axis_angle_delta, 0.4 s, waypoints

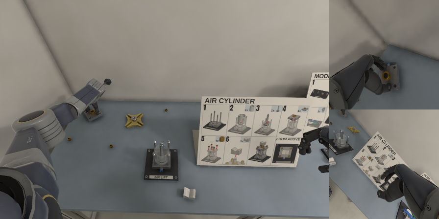R 401 -293 290, 0 0 -100, 87 50 0, 34, tips 15 22 125, 23 71 125, 6 71 125, -10 41 66, -21 39 60. L 605 564 35, 1 3 -100, -18 -98 -3, 50, tips 15 -15 124, 23 -80 125, 7 -79 125, -10 -41 66, -22 -39 59. Base. Head 15 45. Camera 111 20 666, 68 18 -71, 26 -97 0

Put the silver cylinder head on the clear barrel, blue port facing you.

right position: 0.1 0.1 0.0; rotation: 0.17 -0.27 0.95 0.3; gripper: 3.4; thumb: 0.0 0.0 0.0; index: 0.1 0.0 0.0; ring: 0.0 0.0 -0.1; little: 0.0 0.0 0.0
left position: 0.0 -0.1 -0.1; rotation: 0.39 0.90 0.18 0.1; gripper: 4.5; thumb: 0.1 -0.5 0.1; index: 0.0 0.5 0.0; middle: 0.0 0.5 0.0; ring: 0.0 0.0 0.0; little: 0.1 0.0 -0.1
base: 0.0 0.0 0.0
head: 0.0 -0.1
